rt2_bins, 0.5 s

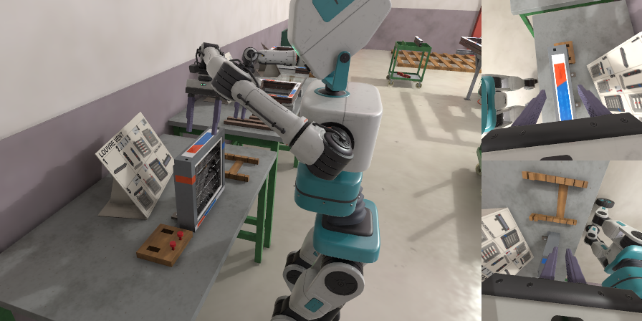R 441 -293 281, 1 48 -88, -100 1 0, 20. L 483 6 329, 0 35 -94, 100 0 0, 82. Base. Camera 47 966 772, 26 -84 -47, -95 -30 2

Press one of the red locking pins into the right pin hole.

0 128 128 128 128 128 128 214 127 139 129 120 127 128 92 128 128 128
